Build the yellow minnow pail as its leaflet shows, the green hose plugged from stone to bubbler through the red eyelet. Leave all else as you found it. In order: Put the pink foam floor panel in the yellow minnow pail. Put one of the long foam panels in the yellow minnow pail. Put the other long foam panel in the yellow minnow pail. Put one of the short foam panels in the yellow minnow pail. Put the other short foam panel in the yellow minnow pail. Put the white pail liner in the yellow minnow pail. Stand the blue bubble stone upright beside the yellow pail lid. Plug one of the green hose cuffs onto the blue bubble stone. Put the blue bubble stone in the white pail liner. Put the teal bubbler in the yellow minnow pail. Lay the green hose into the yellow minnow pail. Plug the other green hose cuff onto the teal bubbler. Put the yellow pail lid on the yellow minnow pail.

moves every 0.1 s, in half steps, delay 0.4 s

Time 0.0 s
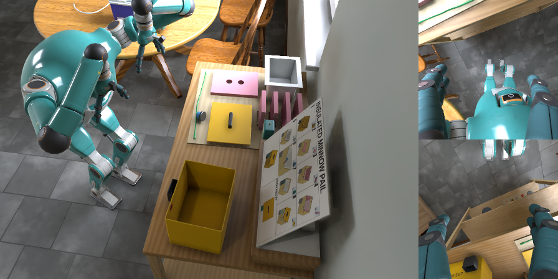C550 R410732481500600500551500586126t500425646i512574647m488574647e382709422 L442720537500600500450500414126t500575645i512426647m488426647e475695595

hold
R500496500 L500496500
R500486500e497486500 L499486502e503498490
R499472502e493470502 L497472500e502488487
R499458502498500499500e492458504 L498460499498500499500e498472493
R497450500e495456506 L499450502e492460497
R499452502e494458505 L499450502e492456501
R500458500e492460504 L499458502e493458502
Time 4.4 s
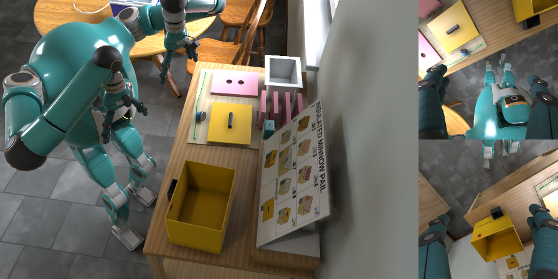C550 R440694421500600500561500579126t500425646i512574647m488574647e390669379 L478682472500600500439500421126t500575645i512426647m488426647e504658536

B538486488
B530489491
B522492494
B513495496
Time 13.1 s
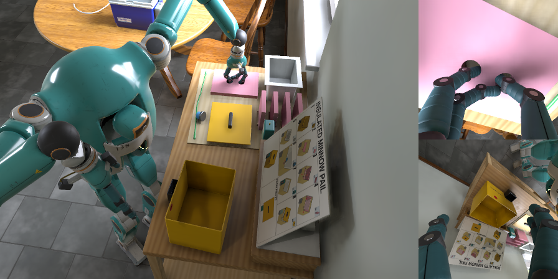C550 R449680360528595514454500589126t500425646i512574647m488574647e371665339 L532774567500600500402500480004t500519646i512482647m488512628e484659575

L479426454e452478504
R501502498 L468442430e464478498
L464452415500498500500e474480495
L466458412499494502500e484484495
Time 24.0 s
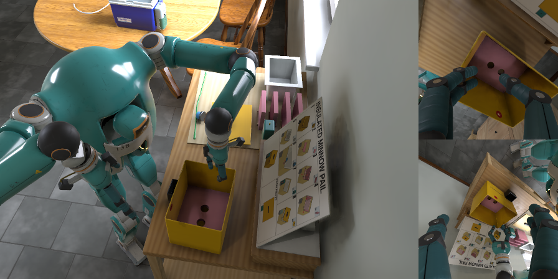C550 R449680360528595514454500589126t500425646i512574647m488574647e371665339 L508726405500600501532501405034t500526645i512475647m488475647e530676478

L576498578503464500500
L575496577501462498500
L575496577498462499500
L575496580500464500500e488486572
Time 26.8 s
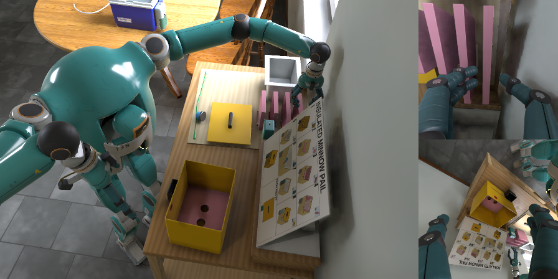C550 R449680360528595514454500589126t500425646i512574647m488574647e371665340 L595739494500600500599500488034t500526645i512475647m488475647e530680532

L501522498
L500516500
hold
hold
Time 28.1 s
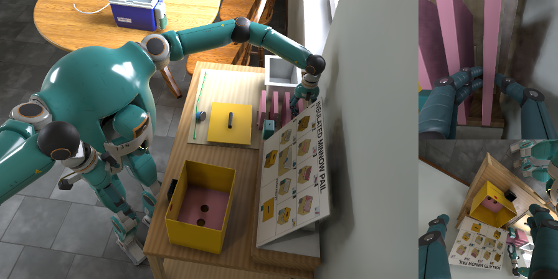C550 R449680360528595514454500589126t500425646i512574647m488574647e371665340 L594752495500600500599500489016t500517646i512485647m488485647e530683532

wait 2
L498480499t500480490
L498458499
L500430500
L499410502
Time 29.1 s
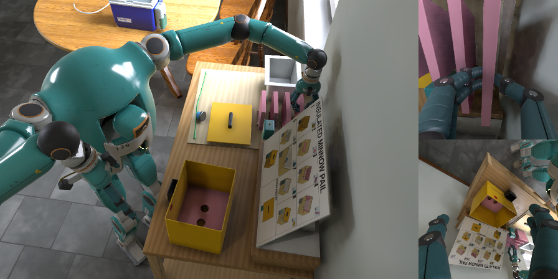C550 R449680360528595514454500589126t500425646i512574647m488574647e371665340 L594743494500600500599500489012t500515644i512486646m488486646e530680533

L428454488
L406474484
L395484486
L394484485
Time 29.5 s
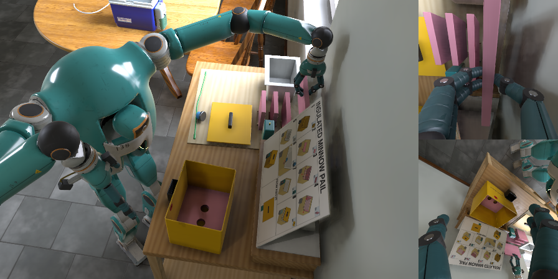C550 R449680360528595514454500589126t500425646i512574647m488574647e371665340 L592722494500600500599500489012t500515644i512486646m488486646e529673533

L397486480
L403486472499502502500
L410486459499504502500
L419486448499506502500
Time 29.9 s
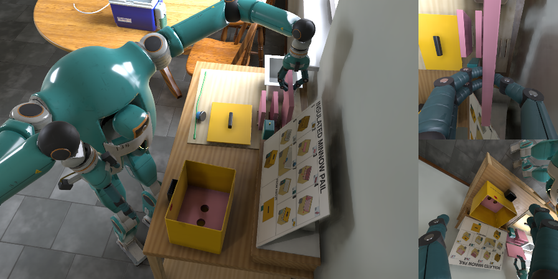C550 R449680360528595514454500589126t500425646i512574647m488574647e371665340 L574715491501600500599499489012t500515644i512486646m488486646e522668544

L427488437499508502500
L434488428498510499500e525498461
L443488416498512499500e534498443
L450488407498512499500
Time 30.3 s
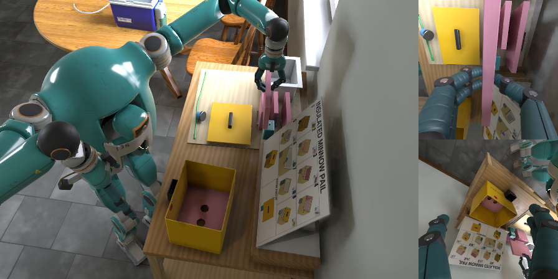C550 R449680360528595514454500589126t500425646i512574647m488574647e371665340 L553711485501600500599499487012t500515644i512486646m488486646e517664550

L454492402498514499500
L455484403497514498500
L453488404498514499500
L453488404500514497500
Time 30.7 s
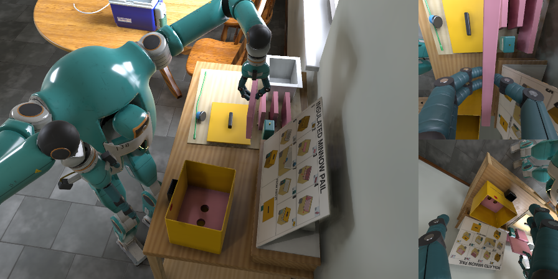C550 R449680360528595514454500589126t500425646i512574647m488574647e371665340 L540709472503600499598497481012t500515644i512486646m488486646e522664542

L457488402498514496500
L457490402497514498500
L457492402498514499500e495490398
L454490402500514497500
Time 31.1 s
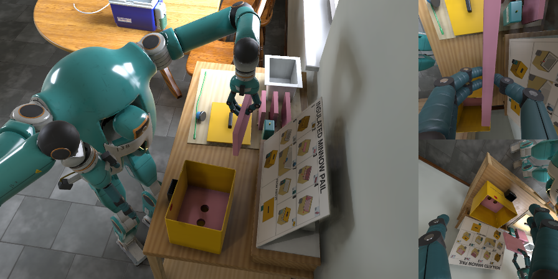C550 R449680360528595514454500589126t500425646i512574647m488574647e371665339 L528706449504600498595496470012t500515644i512486646m488486646e530665522

L454488402498514496500
L455494403498514496500
L457490402497514498500
L457490407497514498500
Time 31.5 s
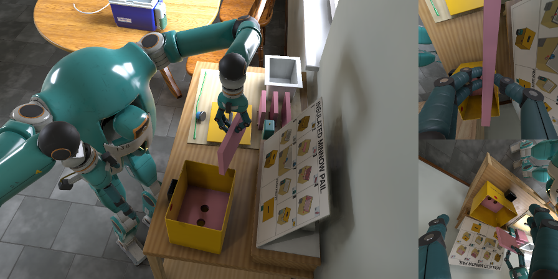C550 R449680360528595514454500589126t500425646i512574647m488574647e371665339 L519704428505600497592494461012t500515644i512486646m488486646e532664500

L465498423497510498500
L475508441497508498500
L485520461
L491524476
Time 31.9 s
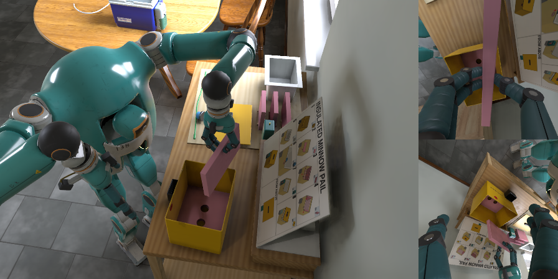C550 R449681360528595514454500589126t500425646i512574647m488574647e371665340 L511702409508600496588491452012t500515644i512486646m488486646e526662478

L497516488
hold
L500500500
hold
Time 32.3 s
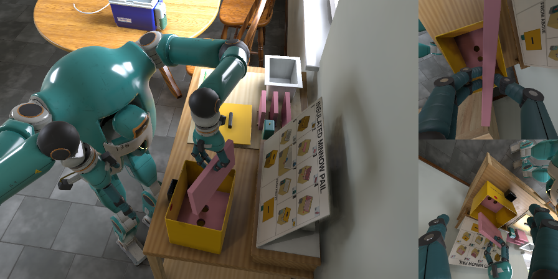C550 R449680360528595514454500589126t500425646i512574647m488574647e371665340 L504703393508599494584490446012t500515644i512486646m488486646e520662465

L500502500
L500514500503500500500
L501528498506500499500
L501538498
L500542500503498500500
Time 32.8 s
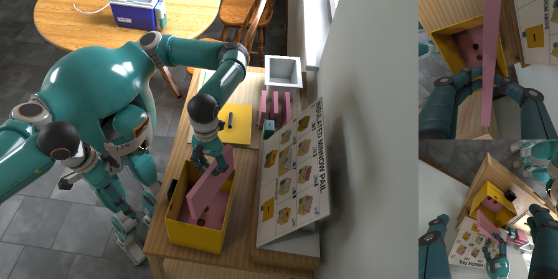C550 R449680360528595514454500589126t500425646i512574647m488574647e371665340 L503705391509599494584489446012t500515644i512486646m488486646e520663464

L500552500502490501500
L501562498500484500500
L500566497500480500500
L500568497500478500500
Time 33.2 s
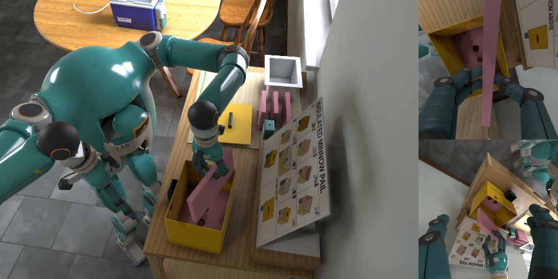C550 R449680360528595514454500589126t500425646i512574647m488574647e371665340 L503710391509600496584491446012t500515644i512486646m488486646e520666463

L500570497498476499500
L501570498500476500500
L501566498500478500500
L501562498500480500500
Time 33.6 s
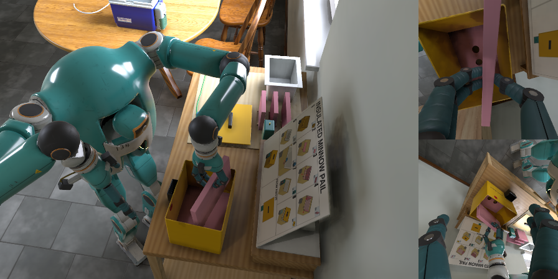C550 R449680360528595514454500589126t500425646i512574647m488574647e371665340 L503723391509600498589491455012t500515644i512486646m488486646e521672462

L500550500500486500500
L501536498500492500500
L501526498
L500522500
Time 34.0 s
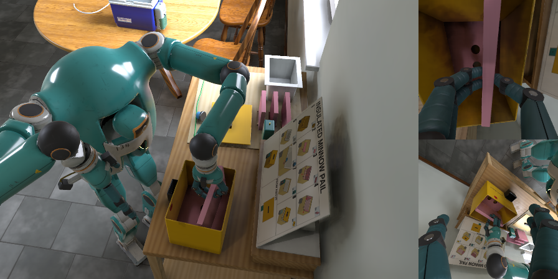C550 R449680360528595514454500589126t500425646i512574647m488574647e371665340 L504738390509600500595491471012t500515644i512486646m488486646e522679461

L500514500
hold
hold
hold
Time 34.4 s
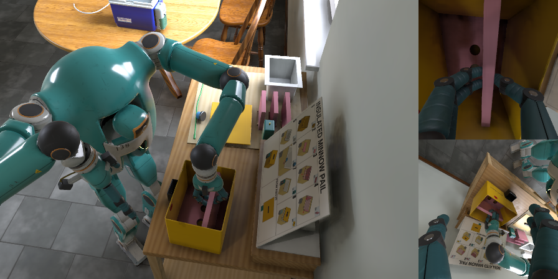C550 R449680360528595514454500589126t500425646i512574647m488574647e371665340 L504746390509600501597491478012t500515644i512486646m488486646e522684460

L500502500
L500504500
L500508500
L500500500
hold
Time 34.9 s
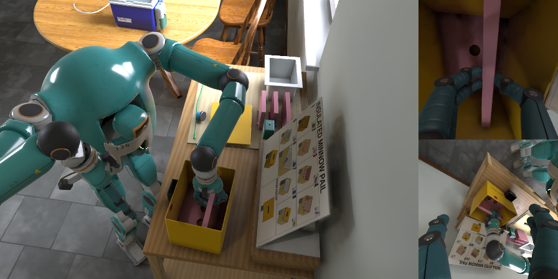C550 R449680360528595514454500589126t500425646i512574647m488574647e371665340 L504748390509600500597491478012t500515644i512486646m488486646e522685460

hold
hold
hold
hold
Lt500484494i500514495m500514495
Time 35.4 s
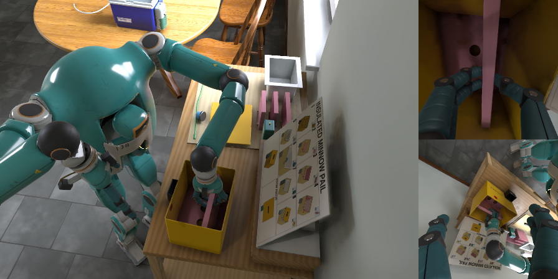C550 R449681360528595514454500589126t500425646i512574647m488574647e371665340 L504749390509600500597491478012t500514644i512486646m488486646e522685460

Lt500494498i500505498m500505498
Lt500501500i500499500m500499500
Lt500502500i500498500m500498500
Li500498500m500498500
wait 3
L499482502t500506500i500494500m500494500
L496462502t500508500i500493500m500493500
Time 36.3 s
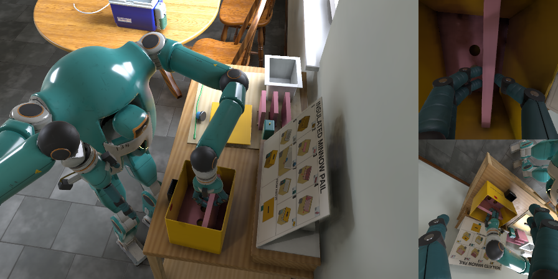C550 R449680360528595514454500589126t500425646i512574647m488574647e371665340 L504749390509600500597491478017t500517644i512483646m488483646e522685460

L496446499t500507501
L494440501t500504501m500496501
L499428504t500502501i500498501
L508424516
L527444543499498502500t500501500m500499500
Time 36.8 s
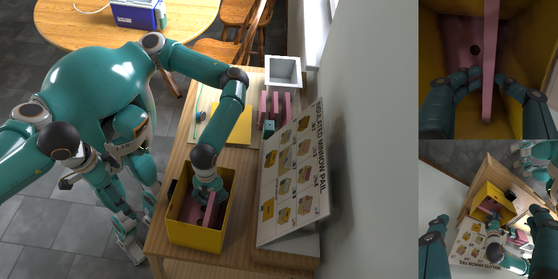C550 R449680360528595514454500589126t500425646i512574647m488574647e371665340 L503745390509600500597491478025t500521644i512479646m488479646e522683461

L547474571
L562492587500498503500
L565494590502496504500
L564496591502496504500
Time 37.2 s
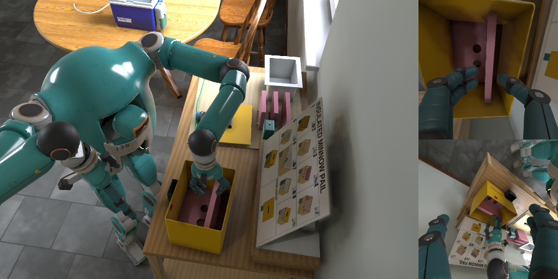C550 R449680360528595514454500589126t500425646i512574647m488574647e371665340 L503730391510600500597491478033t500525645i512475647m488475647e522675462

L561498592500498503500
L562498590500498503500
L562498590500496503500
L562498590500496503500
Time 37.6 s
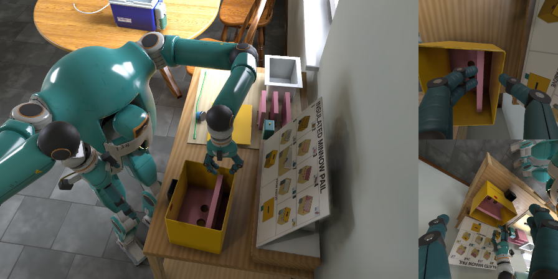C550 R449680360528595514454500589126t500425646i512574647m488574647e371665340 L515726409508600500598492480034t500526645i512475647m488475647e530674480

L562498590500496503500
L562498590
L565498590502498504500
L564498588502496504500
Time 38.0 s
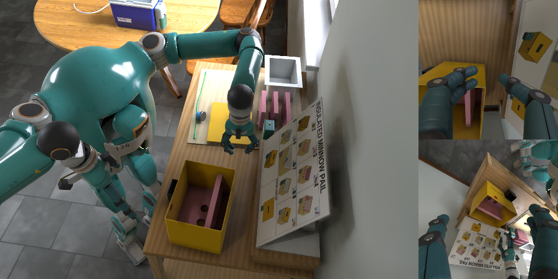C550 R449680360528595514454500589126t500425646i512574647m488574647e371665340 L528725428506600500598494482034t500526645i512475647m488475647e534674502

L562498590500496503500e477484573
L562500590
L565502587500498503500
L567508584
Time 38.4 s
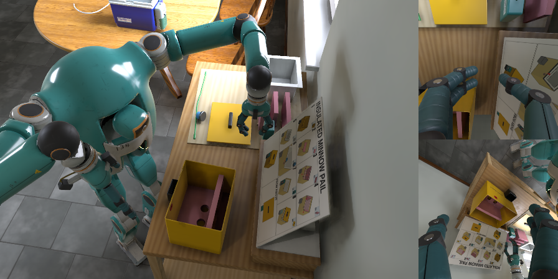C550 R449680360528595514454500589126t500425646i512574647m488574647e371665340 L542725448503600500599497484034t500526645i512475647m488475647e532673522

L568516579502498501500
L569524578500498500500
L570532573500498500500
L569536568
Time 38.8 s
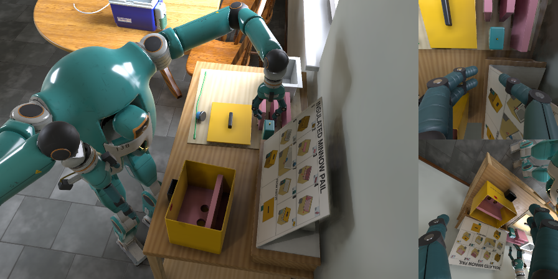C550 R449680360528595514454500589126t500425646i512574647m488574647e371665339 L555725467501600500599499486034t500526645i512475647m488475647e527671536

L566536558
L552530544
L534522531
L518512516
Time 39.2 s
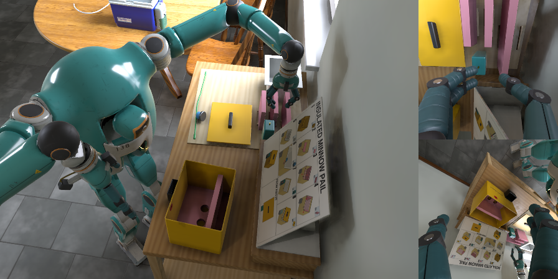C550 R449680360528595514454500589126t500425646i512574647m488574647e371665339 L570730484500600500599500488034t500526645i512475647m488475647e524671543

hold
hold
hold
L499512502
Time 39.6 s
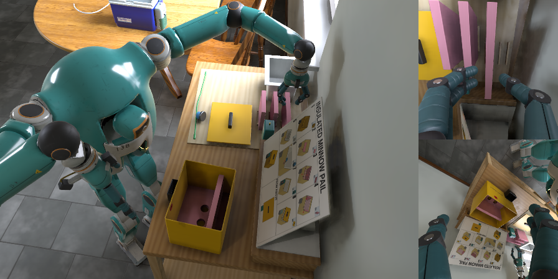C550 R449680360528595514454500589126t500425646i512574647m488574647e371665339 L582736494500600500599500488034t500526645i512475647m488475647e524674543

L496528502
L495542504500498500500
L495548504
L496542502
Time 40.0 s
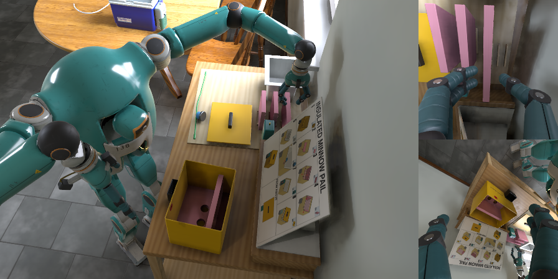C550 R449680360528595514454500589126t500425646i512574647m488574647e371665339 L582737495500600500599500488034t500526645i512475647m488475647e525674542

L499534502
L500528500
L500524500
L500512500
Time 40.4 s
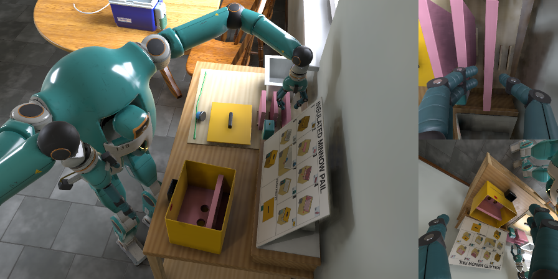C550 R449680360528595514454500589126t500425646i512574647m488574647e371665339 L581745496500600500599500489034t500526645i512475647m488475647e525676543

L500504500
hold
hold
Lt500492500i500509500m500508500
